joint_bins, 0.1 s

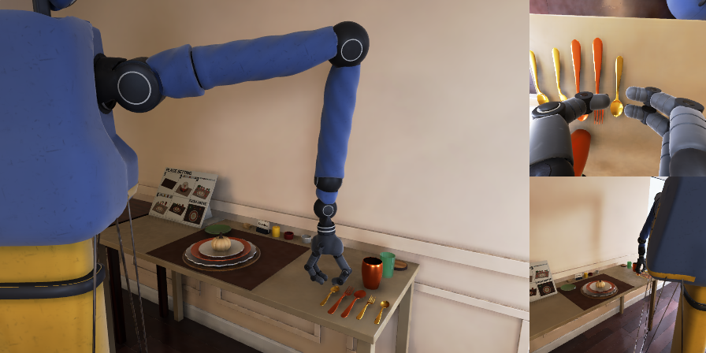R joints 10 104 -80 110 -23 -9 41, 185 -799 55, -5 -7 -100, 59 80 -8, 22, tips 0 -23 158, 15 21 160, -15 21 160. Torso joints 869. Base. Camera -981 -546 676, 98 -3 -21, -3 -100 0

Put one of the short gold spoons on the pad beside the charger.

127 125 128 125 129 127 128 37 128 128 128 128 128 128 128 128 128 128 128 128 128
